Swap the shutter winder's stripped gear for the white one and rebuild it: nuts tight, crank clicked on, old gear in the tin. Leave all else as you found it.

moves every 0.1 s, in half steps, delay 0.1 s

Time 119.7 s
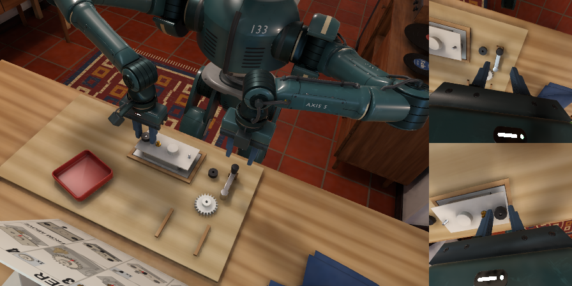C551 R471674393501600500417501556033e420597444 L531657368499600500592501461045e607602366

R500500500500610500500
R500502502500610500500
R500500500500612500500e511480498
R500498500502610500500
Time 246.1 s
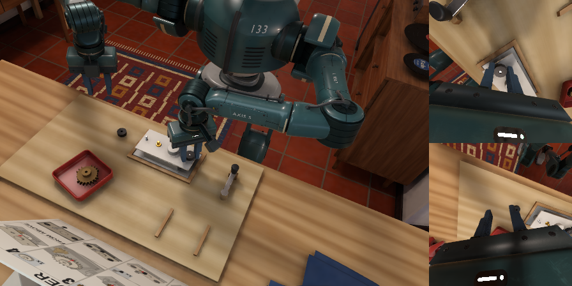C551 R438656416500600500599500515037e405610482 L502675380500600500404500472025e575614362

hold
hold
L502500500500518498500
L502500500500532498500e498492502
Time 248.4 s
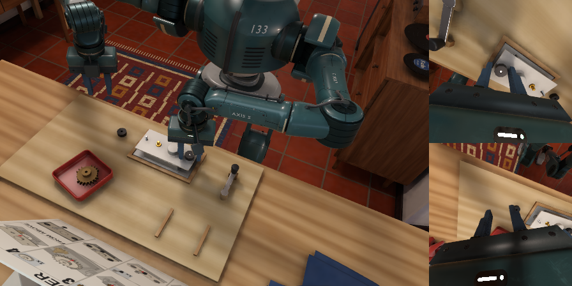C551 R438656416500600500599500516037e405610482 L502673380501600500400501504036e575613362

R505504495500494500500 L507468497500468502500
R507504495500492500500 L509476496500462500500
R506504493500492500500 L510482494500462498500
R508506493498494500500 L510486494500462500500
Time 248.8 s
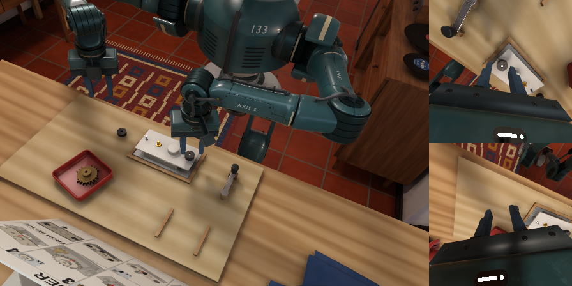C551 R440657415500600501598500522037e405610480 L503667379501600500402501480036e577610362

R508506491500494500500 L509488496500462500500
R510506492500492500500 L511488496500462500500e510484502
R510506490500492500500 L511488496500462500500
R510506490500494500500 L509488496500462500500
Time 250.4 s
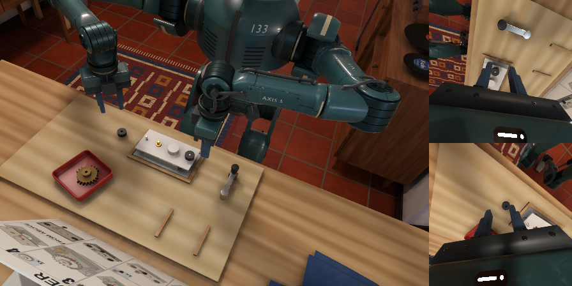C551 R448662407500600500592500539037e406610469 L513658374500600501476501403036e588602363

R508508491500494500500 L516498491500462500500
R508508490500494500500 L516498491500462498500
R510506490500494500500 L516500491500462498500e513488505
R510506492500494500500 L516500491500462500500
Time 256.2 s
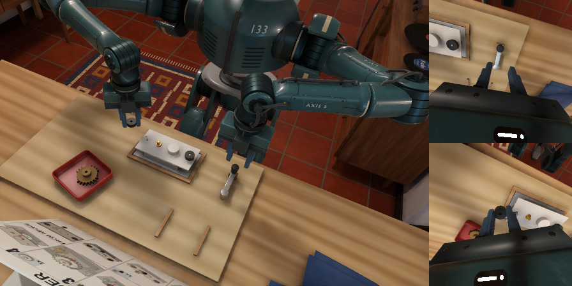C551 R463666397500600500598500520025e413607451 L531657365499600500592501460036e606598367

R542506476
R530510484
R516516493
hold
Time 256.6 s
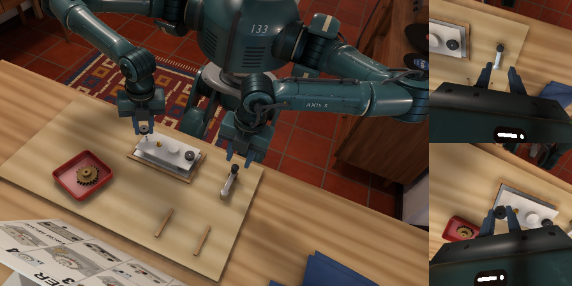C551 R471668393500600500598500520025e416608444 L531657365499600500592501460036e606598367

hold
R500500500
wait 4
R500502500
R500504500
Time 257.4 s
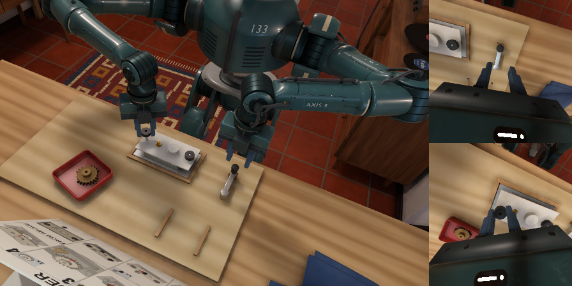C551 R471669393500600500598500520025e416608444 L531657365499600500592501460036e606598367

R500504498
hold
R500502498
hold
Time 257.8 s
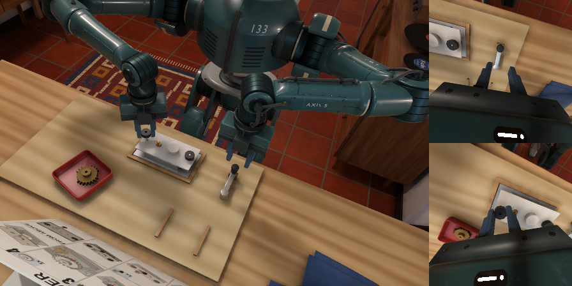C551 R471670393500600500598500520025e417608444 L531657365499600500592501460036e606598367

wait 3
R502502500
R502504500
R500506502
R500506502
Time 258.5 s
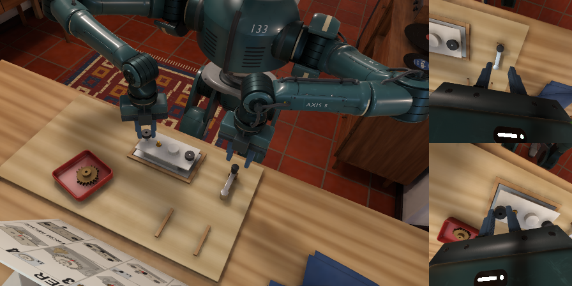C551 R472671393500600500598500520025e417609444 L531657365499600500592501460036e606598367

R500504500
R502504500
hold
R502502500
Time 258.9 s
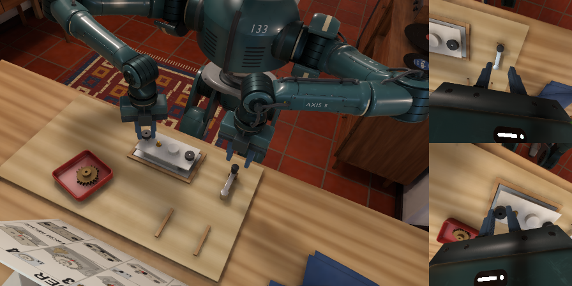C551 R471671393500600500598500520025e417609444 L530657365499600500592501460036e606598367

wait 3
R502502500
R502504498
R502506498
R502506498
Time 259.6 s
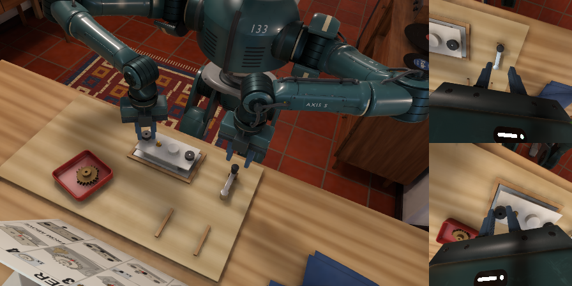C551 R471672393500600500598500520025e417609443 L530657365499600500592501460036e606598367

R500506498
R500506498
hold
hold
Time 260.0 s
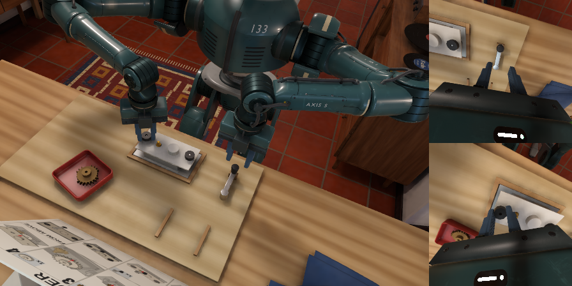C551 R471673393500600500598500520025e417610443 L530657365499600500592501460036e606598367

hold
R500502500
R500504500
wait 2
R500504500500520500500
R500504500500544500500
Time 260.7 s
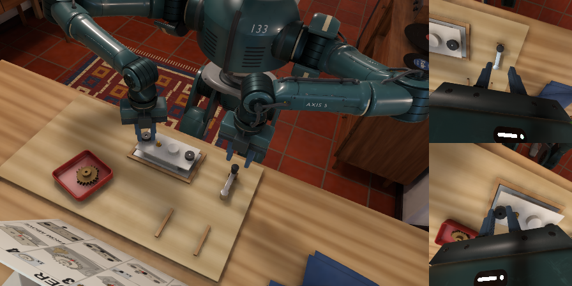C551 R471673393500600500598500518025e417610443 L531657365499600500592501460036e606598367

R500504500500568500500
R502504502500586500500e502490500
R502504502500596500500
R502504500500598500500
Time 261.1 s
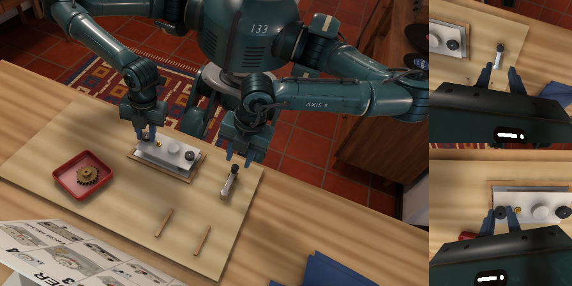C551 R471673393500600500597500475025e417609443 L530657365499600500592501460036e606598367

R502504500500598500500
R502504500500598500500e502490500
R502504500500598500500
R502504500500598500500
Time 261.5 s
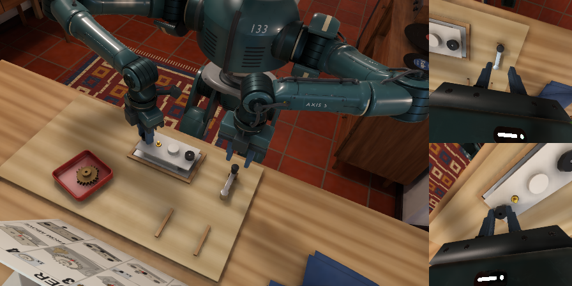C551 R471673393500600500550500413025e417607444 L530657365499600500592501460036e606598367

R502504500500600500500
R502504500500598500500e502490500
R502504500500598500500
R502504500500598500500
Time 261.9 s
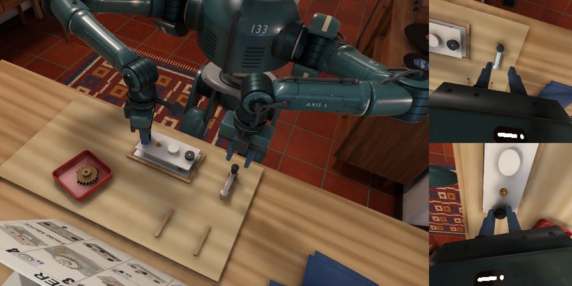C551 R471673393500600500481500402025e418605444 L530657365499600500592501460036e606598367

R502504500500598500500
R502504500500598500500e504488499
R502504498500598500500
R502504498500598500500
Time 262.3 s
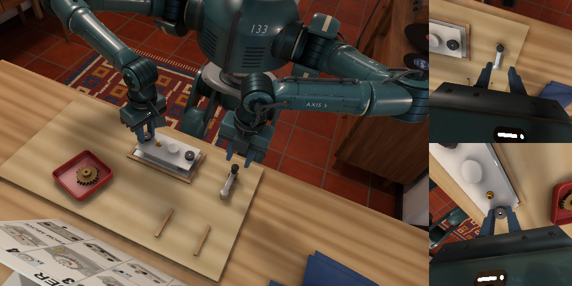C551 R471673393500600500421501438025e418603444 L530657365499600500592501460036e606598367

R502504498500598500500
R502504498500598500500
R502504500500598500500e506484499
R502504500500598502500
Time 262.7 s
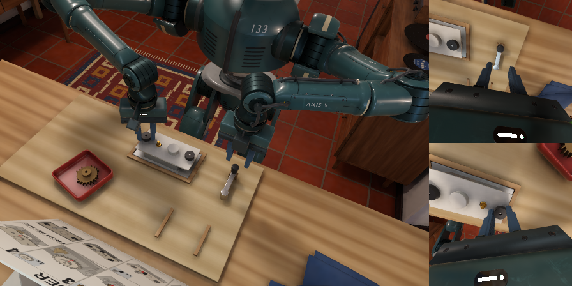C551 R471673393501600500400501505025e419601444 L530657365499600500592501460036e606598367

R500504500500600500500
R500504500500600500500
R500504500500600500500
R500504500500598500500e507486497
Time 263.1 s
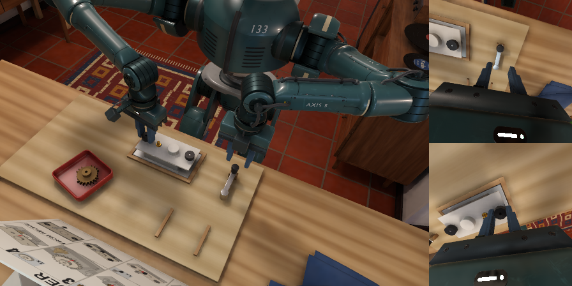C551 R471673393500600500428500569025e420599444 L531657365499600500592501460036e606598367

R500504500500598500500
R500504500500600500500
R500504500500600500500
R500502500500594500500e508484500
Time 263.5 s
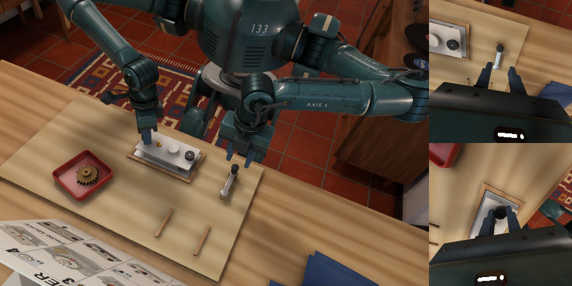C551 R471673393500600499482501598025e421597444 L531657365499600500592501460036e606598367

R500502500500578500500
R500502500500558500500
R500502500500532500500
hold
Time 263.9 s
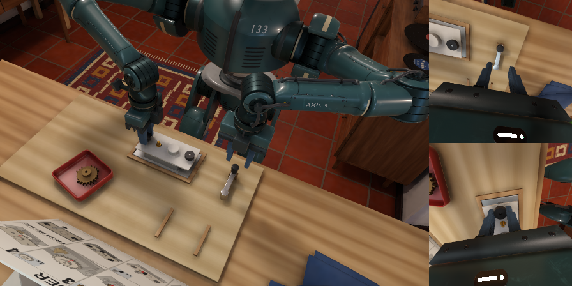C551 R471673393500600500540501592025e422594444 L530657365499600500592501460036e606598367

hold
R500502502500500500515
R500502502500500500508
R500502500
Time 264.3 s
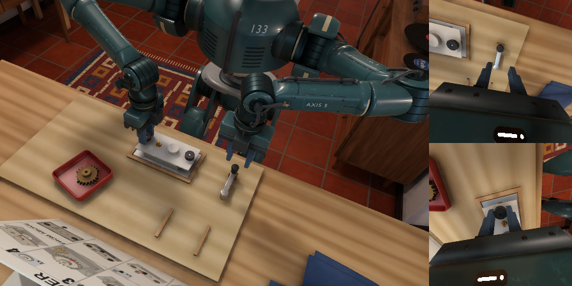C551 R471674393500600500542500591035e422594444 L531657365499600500592501460036e606598367

hold
hold
hold
R500500500500496500500
R500500500500478500500
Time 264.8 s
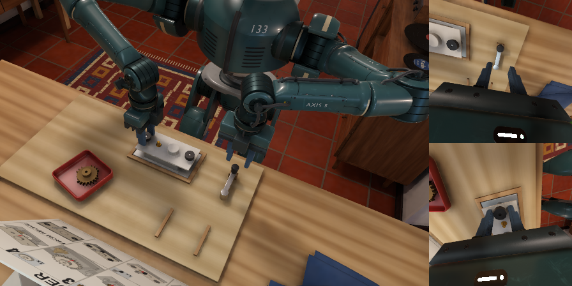C551 R471674393500600500541500591033e422594444 L530657365499600500592501460036e606598367

R500500500500454500500
R500500500500424500500
R500500500500402500500e496510499
R500498500500392500500
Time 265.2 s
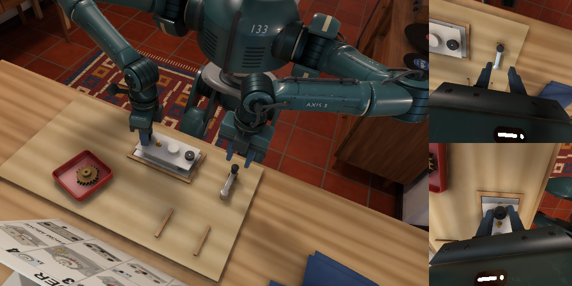C551 R471674393500600500491500600033e421596444 L530657365499600500592501460036e606598367

R500498500500390500500
R500500500500390500500
R500500500500390500500
R498500500500392500500e496510501
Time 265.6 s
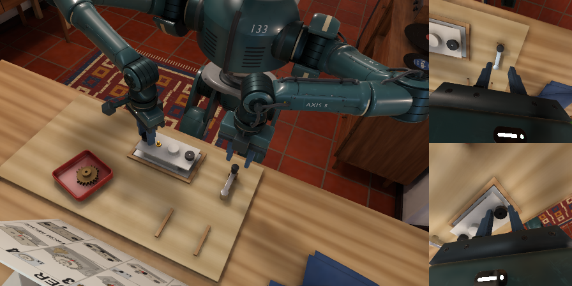C551 R472673393500600500422500563033e419600444 L530657365499600500592501460036e606598367

R498500500500390500500
R500500500500390500500
R500500500500390500500
R500500500500388500500e498508500
